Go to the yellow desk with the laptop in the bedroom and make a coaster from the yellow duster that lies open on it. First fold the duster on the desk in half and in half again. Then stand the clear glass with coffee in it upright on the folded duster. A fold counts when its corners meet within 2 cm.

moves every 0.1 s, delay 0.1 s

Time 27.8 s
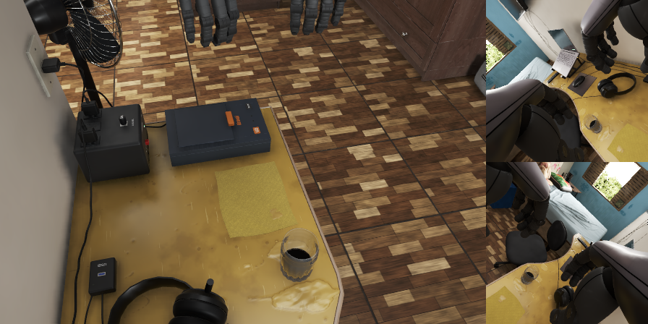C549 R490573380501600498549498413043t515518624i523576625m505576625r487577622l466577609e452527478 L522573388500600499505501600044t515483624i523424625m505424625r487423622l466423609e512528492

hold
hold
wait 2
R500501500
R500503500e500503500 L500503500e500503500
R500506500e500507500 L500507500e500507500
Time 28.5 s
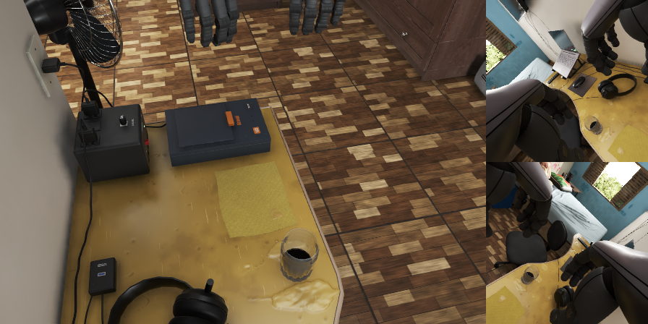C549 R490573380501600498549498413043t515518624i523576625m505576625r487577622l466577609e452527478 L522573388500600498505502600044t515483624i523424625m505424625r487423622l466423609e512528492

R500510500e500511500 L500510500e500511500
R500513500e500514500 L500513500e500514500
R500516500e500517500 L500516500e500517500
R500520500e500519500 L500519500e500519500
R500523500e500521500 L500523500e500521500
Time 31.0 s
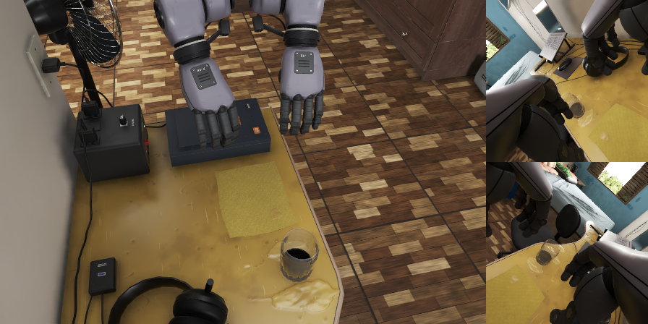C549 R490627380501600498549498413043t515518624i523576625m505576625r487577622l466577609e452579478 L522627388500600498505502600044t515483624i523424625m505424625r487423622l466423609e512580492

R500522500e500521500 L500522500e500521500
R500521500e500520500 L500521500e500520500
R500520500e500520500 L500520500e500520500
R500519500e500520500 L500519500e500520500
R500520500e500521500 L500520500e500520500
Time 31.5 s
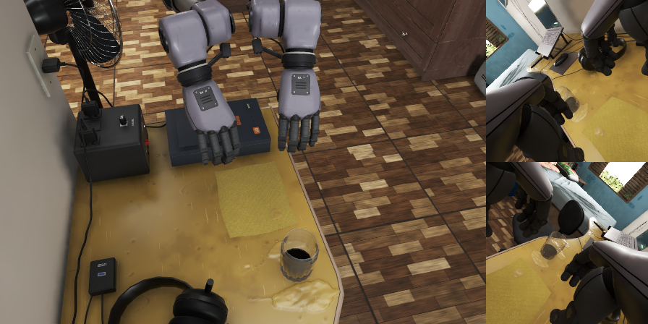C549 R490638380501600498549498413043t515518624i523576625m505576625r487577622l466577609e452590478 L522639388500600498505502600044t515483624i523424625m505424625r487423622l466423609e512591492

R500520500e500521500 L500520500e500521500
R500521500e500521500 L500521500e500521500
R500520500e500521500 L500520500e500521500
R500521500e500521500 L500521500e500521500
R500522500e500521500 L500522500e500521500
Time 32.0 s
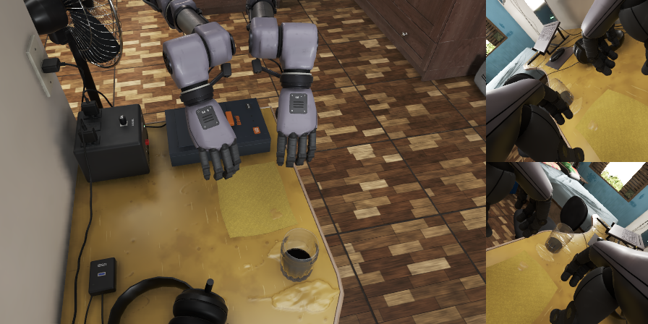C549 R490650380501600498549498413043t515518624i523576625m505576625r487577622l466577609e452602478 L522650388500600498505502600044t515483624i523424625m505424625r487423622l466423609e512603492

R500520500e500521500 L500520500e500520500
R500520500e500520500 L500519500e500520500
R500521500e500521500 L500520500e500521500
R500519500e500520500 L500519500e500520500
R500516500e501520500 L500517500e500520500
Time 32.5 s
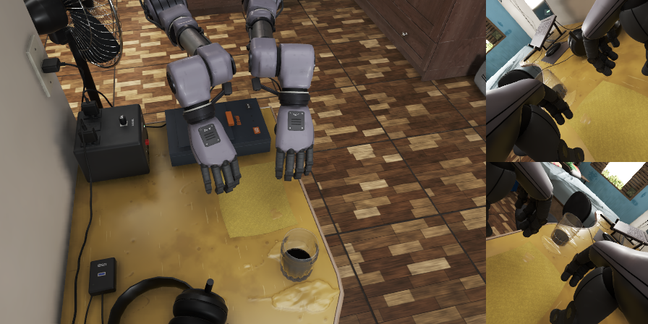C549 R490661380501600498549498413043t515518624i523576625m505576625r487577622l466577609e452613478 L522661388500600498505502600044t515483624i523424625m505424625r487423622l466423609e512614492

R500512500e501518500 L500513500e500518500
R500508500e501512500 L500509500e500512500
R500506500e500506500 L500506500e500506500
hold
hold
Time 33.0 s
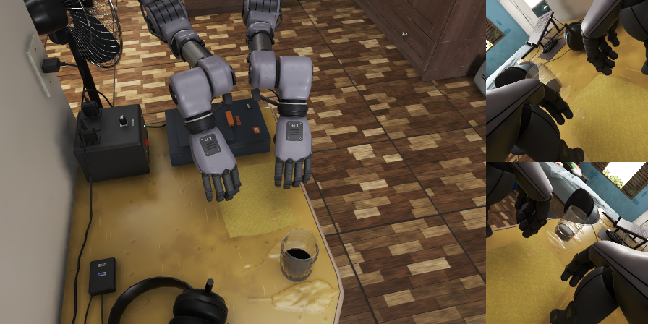C549 R490667380501600498549498413043t515518624i523576625m505576625r487577622l466577609e452621478 L522667388500600498505502600044t515483624i523424625m505424625r487423622l466423609e512622492

hold
R500511500500502500500 L499511500500499500500
R500522500500504500500 L499522500500497500500
R500527500500505500500 L500527500500496500500
R500526500500505500500 L500526500500496500500
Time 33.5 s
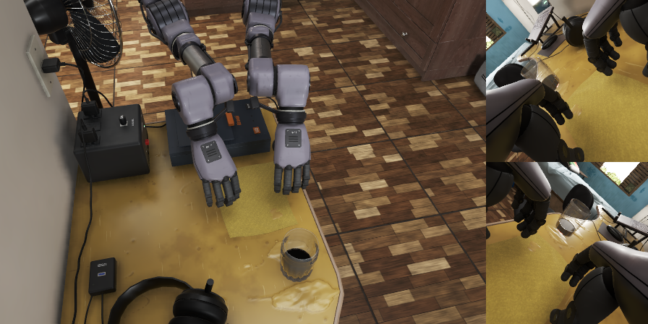C549 R490673380501600499545498411043t515518624i523576625m505576625r487577622l466577609e452621478 L522674388500600499502501600044t515483624i523424625m505424625r487423622l466423609e512622492

R500520499 L500520499
R500514500 L500514499500499500500
R500510500 L500511500
R500510500 L500509501
L500509502
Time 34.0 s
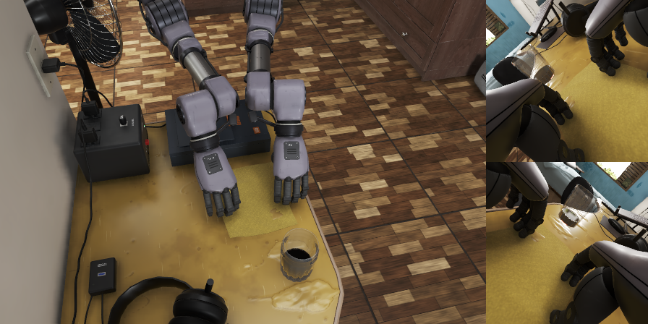C549 R490681380501600498542498409045t515516624i523576625m505576625r487577622l466577609e452620477 L522681387500600498499501600045t515484624i523424625m505424625r487423622l466423609e513620491

Rt500503500 Lt500497500
Rt499504500 Lt500495500i500501500r500503500l501503500
R498509504t499504500 L499509504t500491500i500504500m500501500r501506500l501506500
Rt499505500 L499509504499500500500t500489499m500502500
Lr500504500
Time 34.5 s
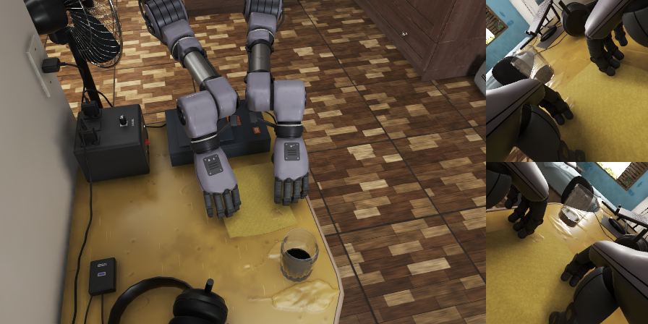C549 R490681379501600499542499409046t515515624i523576625m505576625r487577622l466577609e452618476 L522681387500600499499501600044t515485624i523426625m505425625r487427622l466427609e513619490

Rt499506500 Lt500491499i500502500m500502500r500503500l501502500
Lt500494500i500501500l501502500
Rt500504500i500498500m500499500r500498500l500498500 Lt500493500r500502500
R499507503t500501500i500495500m500495500r500495500l501495500 L499507503t501490499i500502500m500502500l500502500
R499506504l501495500 L499506503r500501500
Ri500495500m500496500r500495500l501495500 L499506503t501489499i500503500m500502500r500501500l500502500
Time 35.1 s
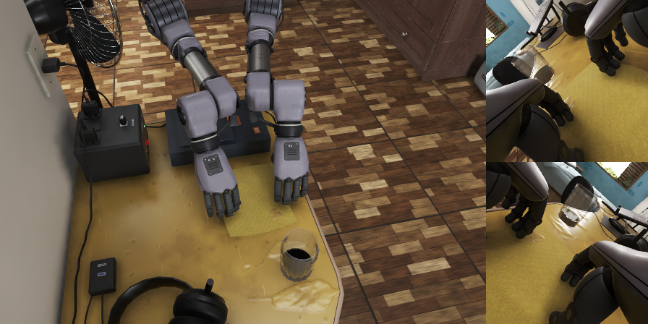C549 R490681379501600499542499409044t515515624i523574625m505575625r487575622l466575609e452618476 L522681387500600499498501600039t515483624i523429625m505427625r487432622l467430609e513620491

Ri500495500m500496500r500495500l501495500 Lt501491499i500503499m500502500r500502500
R500506503i500495500m500496500r500495500l501495500 L498505503t500494499i500503499m500503499r500503500l501503500
Ri499495500m500496500r500495500l501495500 Lt500495500i500503500m500503500
Ri499494500m500496500r500495500l501495500 Lt500496500i500502500r500502500
Ri499494500m500496500r500495500l501496500 L499505502i500502500m500502500r500502500l500502500
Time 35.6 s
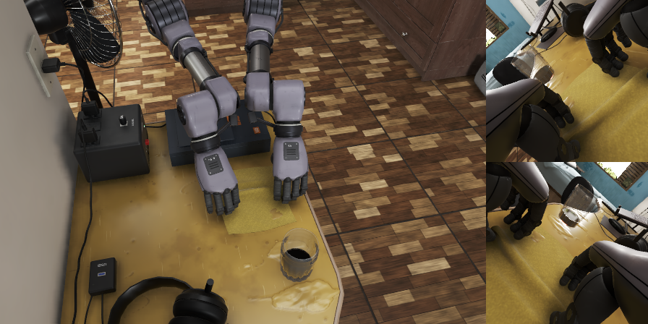C549 R490681380501600499542499409036t515516624i522566626m505568625r487567622l468567609e452619477 L522681387500600498499502600025t515472623i522433624m505431624r488434622l468434609e513620491

R500506503i499494499m500496500r500495500l501496500 Lt501496500i500502500m500503500r500503500l501502500
Ri499494499m500496500r500495500l501496500 L498505503i500502500
Ri499494500m500496500r500495500l501496500 Li500502500m500502500r500502500l500502500
R500506503m500496500r500494500l501495500 Lt501496500i500503500m500503500r500502500l501503500
Ri500496500m500495500r500494500l501495500 L498505502r500502500
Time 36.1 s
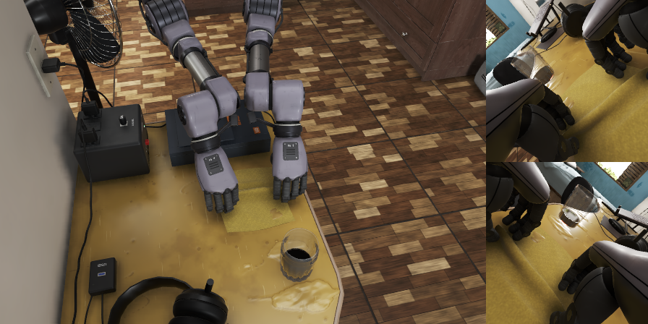C549 R490681380501600499542498409029t514515624i521558625m505562625r488559622l469560609e452618477 L522681387500600498499502600018t515468623i522436625m505434625r488438622l468436609e513620491

R501506504i499494500m500495500r501494500l501495500 Li500502500r500502500
Rt501501500m500495500r501494500l501495500 Lt500497499i500503499m500502500r500503500l500502500
Ri499494499m500495500r501494500l501495500 Lt500497499m500502500l500502500
Ri500495498m500495500l501495500 Lm500502500
Rm500495500r500497499l501495500 L499504503i500501500l500501500
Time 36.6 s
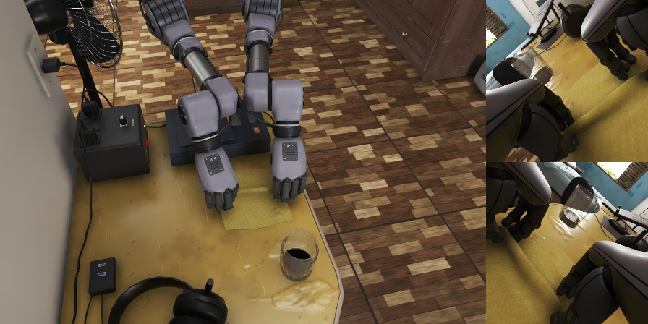C549 R491681380501600498542498409022t514515624i521550626m505554625r489550622l471553609e453618477 L521682387500600498499502600010t515464622i522440624m505438624r488441622l469440609e513620491

Rm500495500 L499504503
Rm500495500 Lr500501500l500501500
Rt501510500i500501501m500501500
Rt502516499i500498500m500500499 Lt500499500
Rt502517498i500496499m500500499 Lm500501500
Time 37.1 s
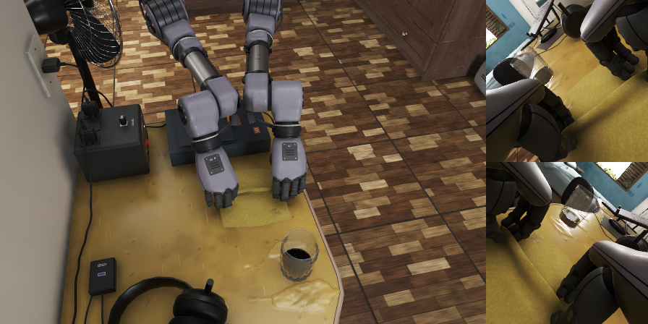C549 R491681380500600498542498409017t514516624i520547624m505547625r489547621l472548609e453618477 L521682387500600498499502600007t515463622i522441624m505440624r488443622l470442609e512620491

R500504503t502514498i500495498m500497499 L499503503i500501500
R501497502t501509499m500496500 L499496502500501500500r500501500l500501500
R501489501498499499500 L499488501499502500500
R502482498497498498500t501507499 L500482498498502500500t501499500i500501500
R501480496496497498500i500498499 L501480496496502500500
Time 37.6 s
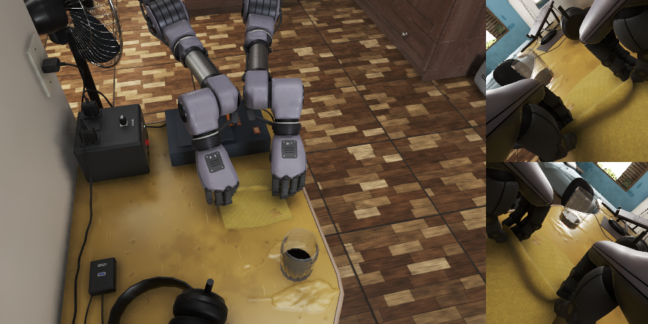C549 R491679380501600498543497410000t515530623i520544623m505545624r489547621l472548609e453620478 L521679387500600497500503600006t515462622i521442624m505440624r488444622l470442609e512622492

R502479493494497497500 L501479493493502500500
R502481491492498496500t501507498 L502481491491502500500m500501500r500501500l500501500
R502480488490498495500 L503481489489502501500
R502481486488498494500 L504480486487502501500
R503482486488498493500 L504481486486502501500t500499500i500501500
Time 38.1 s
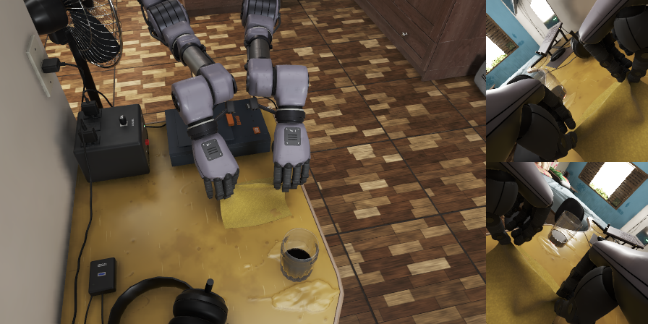C549 R492668376508599485546483413000t515530624i520544623m505545625r489547621l472548609e452624480 L522668383499599483504517598004t516461622i521443624m505441624r488444622l470443609e512625494

R502484487489498494500 L504484488487502501500
R501487490491499495500 L503488491490502501500t499504502i500498501m500501501r500503500l501503500
R501491493494499497500 L502492493494501500500t499502502i500501501m500502501r500505500l501504500
R501496497497499498500 L501495496496500500500t499501502i500501501m500503501l501504500
R501499499 Lt500498501i500503501m500504501r500502500
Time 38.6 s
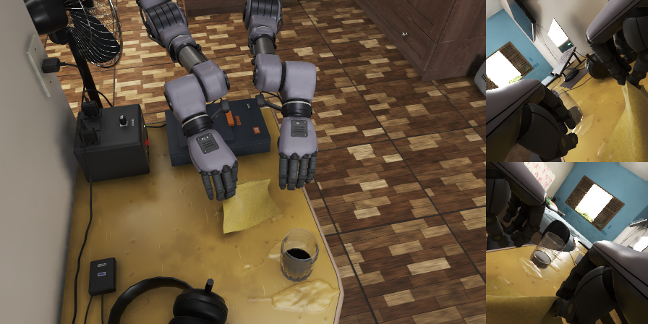C549 R494660369518593468546464419000t515530623i520544623m505545625r489547621l472548609e451626480 L524660376498593464507536593006t515463623i521442625m505442625r489447622l470446609e513626495

L500501500500500500500t500496500i500504500m500505500
Lt500495500i500505500m500505500
hold
R500500500 Lt500497499i500503499m500501499
Lt501491497i500506498m500503499
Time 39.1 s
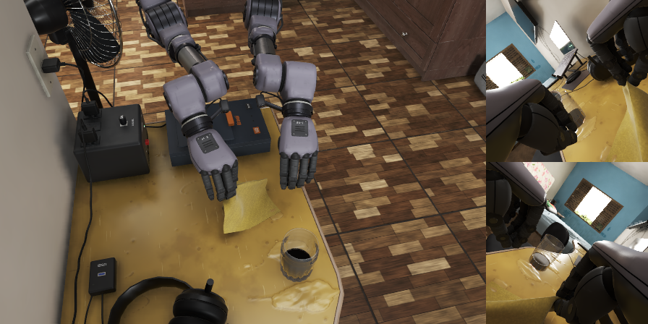C549 R494660368519593468546463420000t515530623i520544623m505545625r489547621l472548609e451626480 L524660375498593463507537592000t515459624i521447626m505449626r489449622l471448609e513626495

Lt501493497i500505498
Lt501496499i500503499m500502500
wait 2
R497500504502500501500 L498501503502500500500t500499500i500499500m500497500r500497500l499497500
R493500509504499502500 L496502507506500500500t500510500i501489501m500489500r499492500l498488501
R490500513505499503500 L495504512509500499500t500519500i502482500m500478502r498481500l497484501
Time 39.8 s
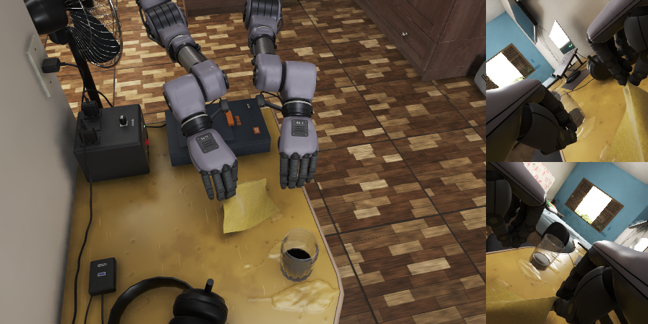C549 R493660369518593469546464419000t515530623i520544623m505545625r489547621l472548609e450626481 L523660376498593464507537593000t515459624i521448625m505449625r489449622l471448609e513626495

R489500514506499504500 L494504514510500499500t500520500m500484500r499484500l496483500
R490500513506499504500 L493505514511500499500t500513500i501488499m500488499r499490500
R490499513506499503500 L494505514511500499500r499493500l499494499
R489500513506499503500 L494504514511500499500i500497500m500497500
R489501513506499504500 L494504514511500499500
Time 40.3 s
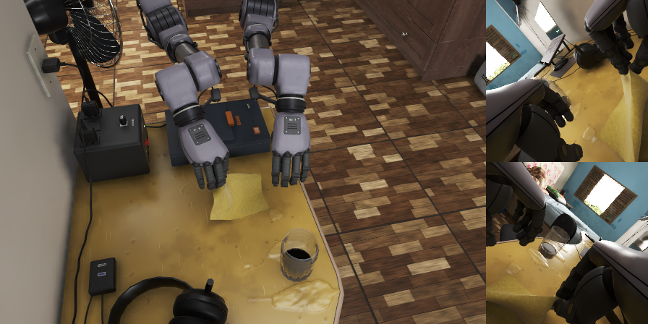C549 R488659377513597479550475417000t515530623i520544623m505545625r489547621l472548609e450630484 L520662384499598481507519598036t515479624i523428625m505428625r487430622l467427610e510626495

R490500512506499504500 L494504512509500500500r500499500
R491499511505499503500 L496503509507500500500
R494500508504500502500 L498502505505500499500
R497501504502500501500
hold
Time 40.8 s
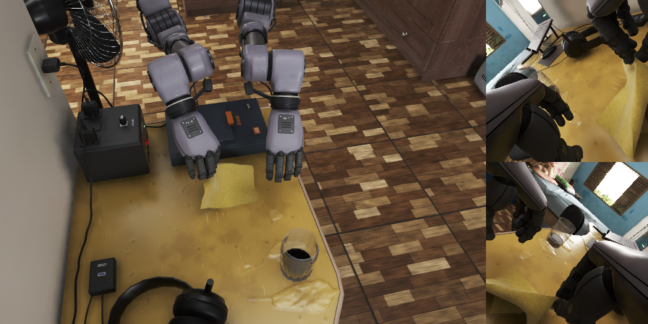C549 R482660383508599488552486416000t515530623i520544623m505545625r489547621l472548609e449633485 L518664390500600496507504600038t515479624i523427625m505427625r487426622l466427609e508625495

hold
hold
R502499494499501499500 L503499498499498500500
R504499488497502499500 L506498496498496501500
R505499486497502498500 L507498495497496500500
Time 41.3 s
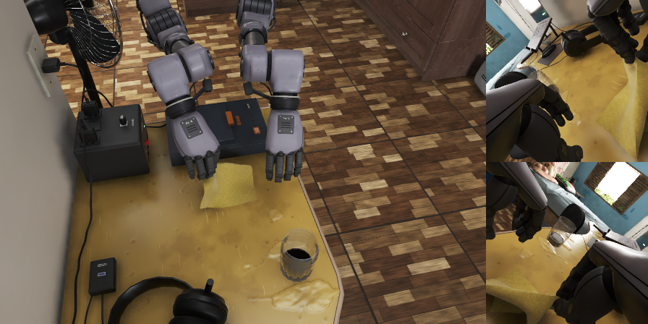C549 R483660383508599488552485416000t515530623i520544623m505545625r489547621l472548609e449632485 L518664390500600496506504600038t515479624i523427625m505427625r487426622l466427609e508625494

R505499486497502498500 L508498496497496500500
R504499486496503498500 L506499497498495500500
R504500487496503498500 L506499497498495500500
R504500487496502498500 L503499498
R504500486496502498500t501507499
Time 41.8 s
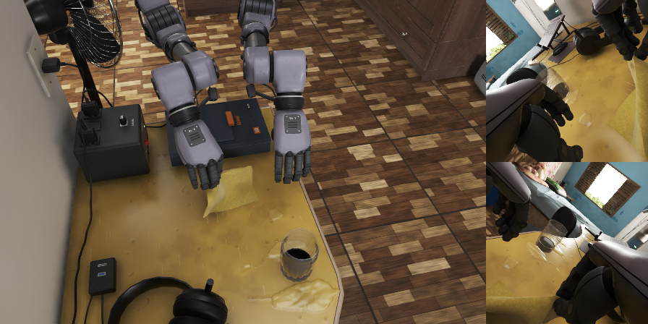C549 R485659375510598481547479414000t515530623i520544623m505545625r489547621l472548609e449628481 L522663387500600492497508600038t515479624i523427625m505427625r487426622l466427609e509625494

R504499486497502498500
R504499488497502499500
R502499493498502499500
R501500498t501507498
hold
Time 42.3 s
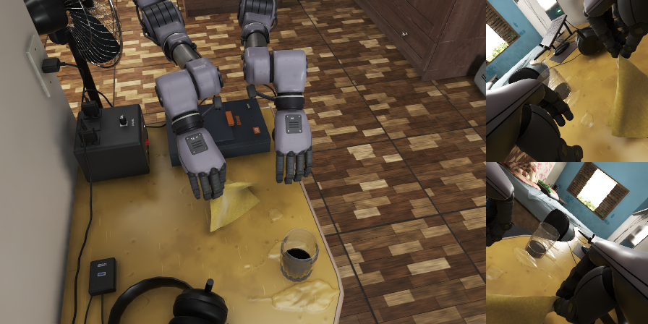C549 R487659368512596476543473414000t515531624i520545624m505545625r489547621l472548609e449623478 L522663387500600491497509600038t515479624i523427625m505427625r487426622l466427609e509625494

hold
hold
hold
hold
hold
hold
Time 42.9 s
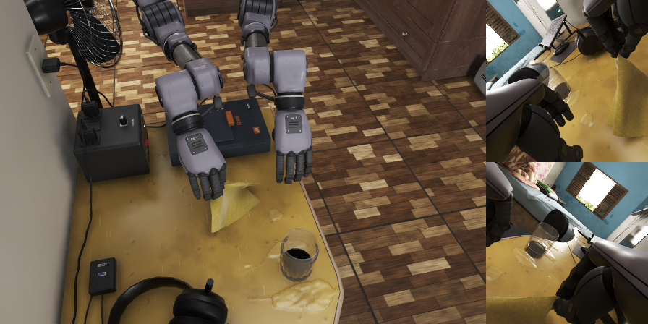C549 R487659368512596476543473414000t515531624i520545624m505545625r489547621l472548609e449623478 L522663387500600491497509600038t515479624i523427625m505427625r487426622l466427609e509625494

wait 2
R500500503501499501500 L497501500501499503500
R499500506502499501500 L493502501502498506500
R499500507503499501500 L490502501503496509500
R499501507503499502500 L487502502503495512500
R499500504 L486503502504495513500
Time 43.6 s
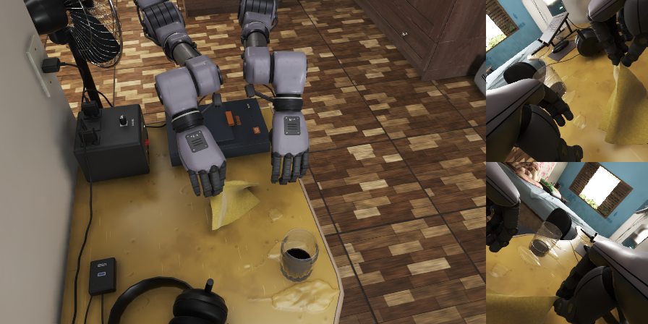C549 R487659371511597479545476414000t515531624i520545624m505545625r489547621l472548609e449624479 L518664388490599495492505600038t515479624i523427625m505427625r487426622l466427609e510624494

L486504502504495513500
R500500500501500500500 L487503502504495512500
L488502502503496511500
L491501501502497508500
L494502501502498505500
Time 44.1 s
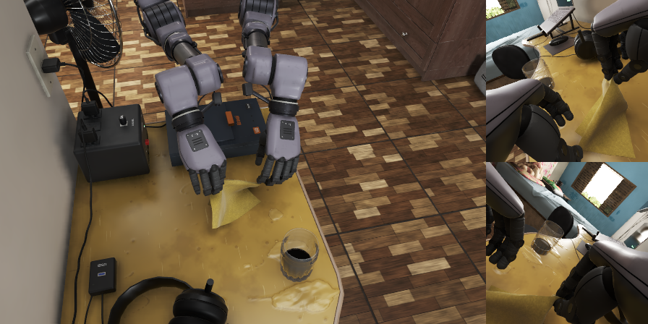C549 R487659371510598480545478414000t515531624i520545624m505545625r489547621l472548609e449624479 L510665389469595499483496598038t515479624i523427625m505427625r487426622l466427609e510624493

L496501501501499503500
hold
hold
hold
L498506499
L496513498501500500500
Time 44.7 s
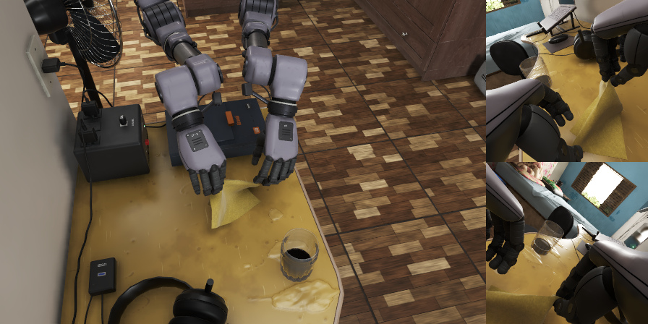C549 R487659371510598480545478414000t515531624i520545624m505545625r489547621l472548609e449624479 L509666389465594500482494598038t515479624i523427625m505427625r487426622l466427609e510624493

L495516498
L495515498
L494515498
L494515498500500500500
L495514498
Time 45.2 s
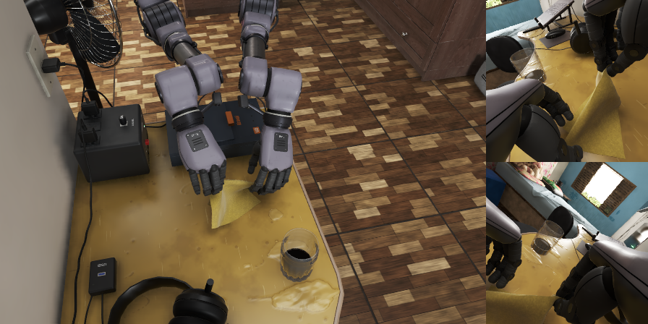C549 R487659371510598480545478414000t515531624i520545624m505545625r489547621l472548609e449624479 L506674388465594501482493598038t515479624i523427625m505427625r487426622l466427609e510622492

L496512498501500500500
L498508499
hold
hold
hold
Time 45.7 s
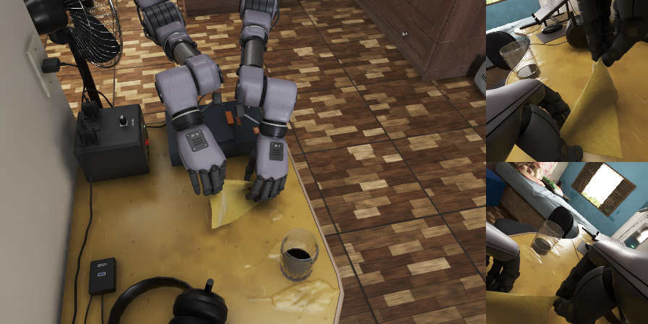C549 R487659371510598480545478414000t515531624i520545624m505545625r489547621l472548609e449624479 L505679387465594502482492598038t515479624i523427625m505427625r487426622l466427609e510618490

Lt500499500m500501500r500501500l500501500
Lt500496500i500504500m500504500r500504500l501504500
Lt500495500i500505500m500505500r500505500l501505500
Lt500495500i500505500m500505500r500505500l501505500
Lt500496500i500505500m500505500r500505500l501505500
Lt500496500i500505500m500505500r500505500l501505500
